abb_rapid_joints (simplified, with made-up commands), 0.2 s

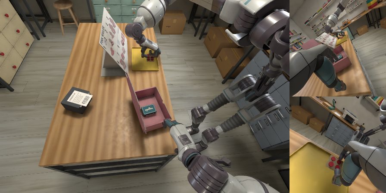R joints 111 77 -106 108 -70 98 44, 456 -470 874, -2 1 -100, -96 26 2, 23, tips 24 29 133, 25 89 135, 9 56 78. L joints 61 59 -41 119 104 -62 -47, 556 146 949, 1 -26 -97, -4 96 -26, 95, tips 21 0 153, 30 -116 155, 6 -116 154. Torso joints 460. Base. Camera 774 295 1574, -21 -52 -83, -96 29 6
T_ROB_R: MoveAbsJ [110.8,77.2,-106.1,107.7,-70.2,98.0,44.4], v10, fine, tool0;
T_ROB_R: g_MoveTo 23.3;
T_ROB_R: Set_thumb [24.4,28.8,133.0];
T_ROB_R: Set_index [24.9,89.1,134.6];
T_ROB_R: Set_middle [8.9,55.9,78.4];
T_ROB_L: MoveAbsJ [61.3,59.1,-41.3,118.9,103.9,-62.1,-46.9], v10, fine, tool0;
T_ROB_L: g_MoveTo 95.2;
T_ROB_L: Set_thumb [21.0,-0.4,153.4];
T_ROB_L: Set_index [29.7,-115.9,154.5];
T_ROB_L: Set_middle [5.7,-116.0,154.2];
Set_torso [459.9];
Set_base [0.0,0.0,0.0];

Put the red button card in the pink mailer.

T_ROB_R: MoveAbsJ [114.7,77.0,-107.5,108.9,-66.0,96.9,50.8], v150, fine, tool0;
T_ROB_R: g_MoveTo 7.8;
T_ROB_R: Set_thumb [24.9,32.7,131.9];
T_ROB_R: Set_index [24.9,85.2,133.5];
T_ROB_R: Set_middle [8.9,55.9,78.3];
T_ROB_L: MoveAbsJ [61.4,59.1,-41.2,119.0,103.9,-62.2,-46.8], v10, fine, tool0;
T_ROB_L: g_MoveTo 95.0;
T_ROB_L: Set_thumb [21.0,-0.5,153.5];
T_ROB_L: Set_middle [5.7,-115.9,154.2];
